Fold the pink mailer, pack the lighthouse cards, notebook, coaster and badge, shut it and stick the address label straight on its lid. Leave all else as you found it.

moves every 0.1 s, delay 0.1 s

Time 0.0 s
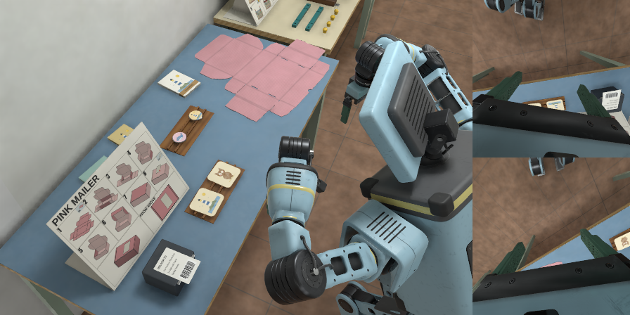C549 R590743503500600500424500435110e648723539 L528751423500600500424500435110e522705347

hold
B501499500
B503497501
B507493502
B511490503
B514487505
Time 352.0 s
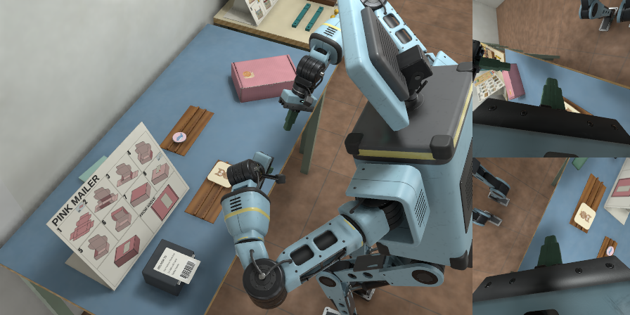C549 R537766504470589466410462479000e604692578 L521770465541568561462573443000e510738358

B477524511
B479522510
B482519508
B486515506
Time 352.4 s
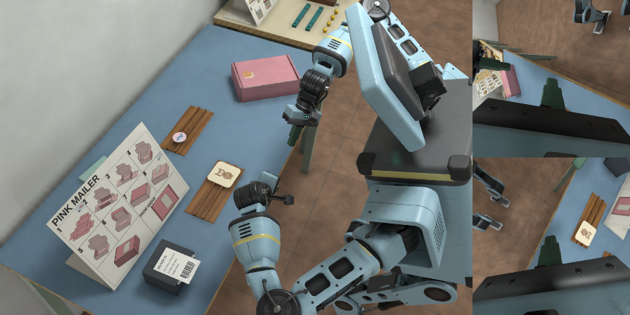C549 R538766488471589465411462476000e603692563 L524770448539568562464573442000e517738340

B490511505
B493507504
hold
hold
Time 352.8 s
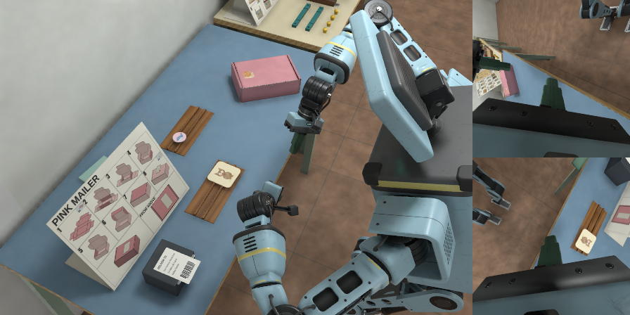C549 R539766481472589464411462475000e603692555 L526770441538568563465573442000e520738331

hold
hold
hold
L493502493503494501514
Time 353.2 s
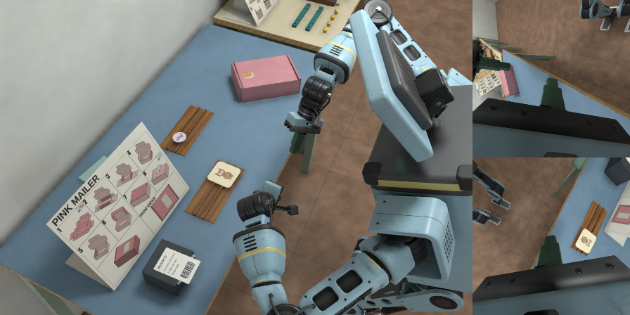C549 R539766481472589464411462475000e603692555 L525771441538568563465573442000e520738331

L486505488506488502507
L485507485507486502500
L485506484507486502500
L484506484507486503505
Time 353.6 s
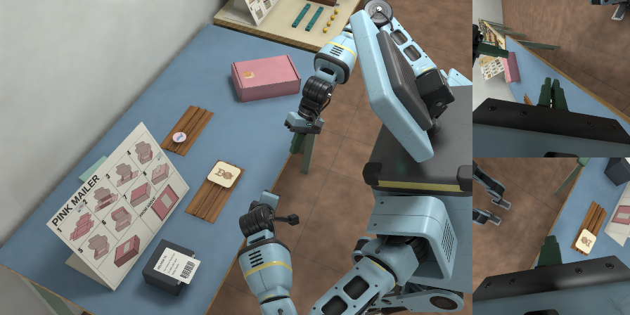C549 R539766481472589464411462475000e603692555 L520773436525563573473577443004e526737323

L483506485507486503500
L484506485507486502500
L483506485507486502504
L483506484508486502500
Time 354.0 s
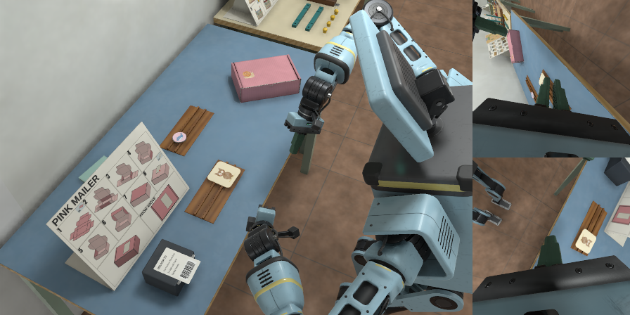C549 R539766481472589464411462475000e603692555 L513775430506556583482582446012e534733313

L483506483508486502500
L483506483507486502500
L484506483507486502504
L484506483507485503500
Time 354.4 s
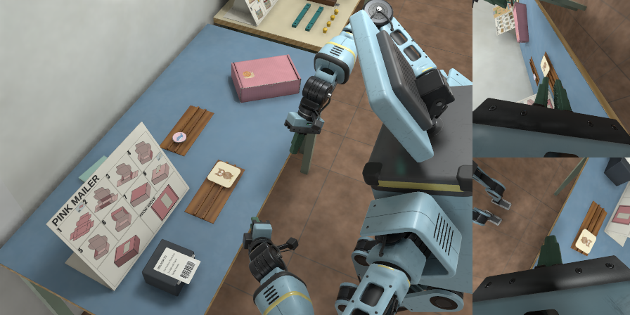C549 R539766481472589464411462475000e603692555 L506778423487546588490588453016e541729308

L484506483507485503503
L484505483507486502500
L483505482507486502500
L483505482507486502500
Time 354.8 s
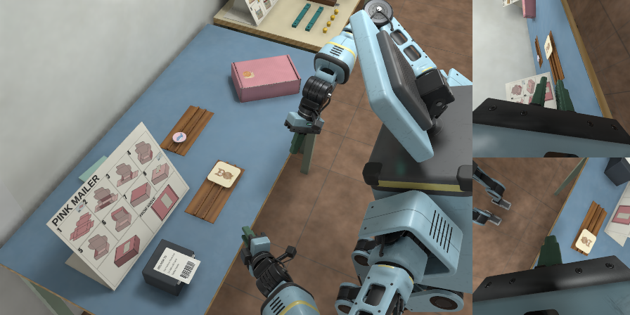C549 R539766481472589464411462475000e603692555 L499780416467536587496592461019e545726305

L484506482507486502504
L484506482507486503500
L484506481507485503503
L483506481507485502500
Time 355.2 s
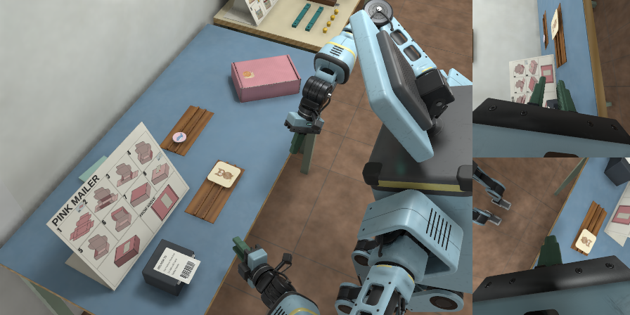C549 R539766481472589464411462475000e603692555 L491782408448525581500596470026e546726304

L483506480507486502500
L484506480507486503500
L484505481507486503504
L485505481507486502500
